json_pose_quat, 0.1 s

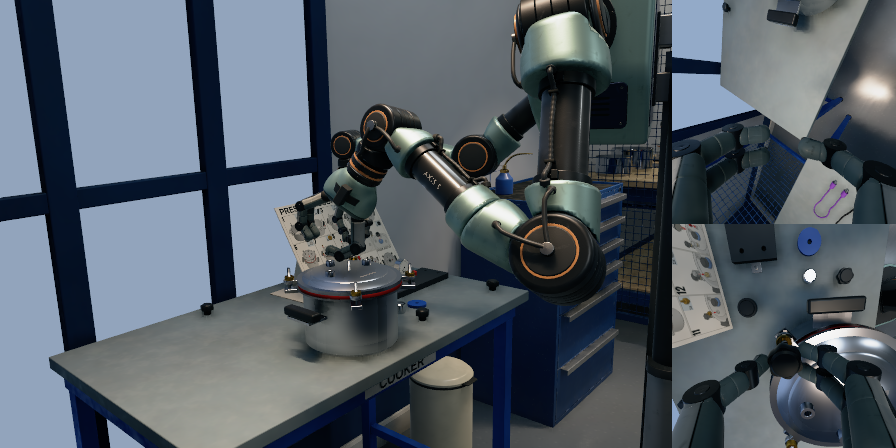R 621 -193 216, 0 0 -100, -95 31 0, 27, tips 0 -23 145, 12 22 146, -12 21 146. L 438 281 319, 58 0 -81, -81 0 -58, 25, tips 0 22 130, 12 -20 131, -12 -20 130. Base. Camera -56 1112 556, 47 -86 -20, -88 -48 -4
{"right": {"position": [0.621, -0.193, 0.216], "rotation": [0.000, 0.589, -0.808, -0.001], "gripper": 0.027, "thumb": [0.000, -0.023, 0.145], "index": [0.012, 0.022, 0.146], "middle": [-0.012, 0.021, 0.146]}, "left": {"position": [0.438, 0.281, 0.319], "rotation": [0.215, -0.673, 0.674, -0.216], "gripper": 0.025, "thumb": [0.000, 0.022, 0.130], "index": [0.012, -0.020, 0.131], "middle": [-0.012, -0.020, 0.130]}, "base": [0.000, 0.000, 0.000]}

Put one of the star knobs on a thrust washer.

{"right": {"position": [0.622, -0.195, 0.211], "gripper": 0.012, "thumb": [0.000, -0.012, 0.142], "index": [0.012, 0.012, 0.143], "middle": [-0.012, 0.014, 0.144]}, "left": {"position": [0.438, 0.282, 0.319], "index": [0.012, -0.021, 0.130]}}
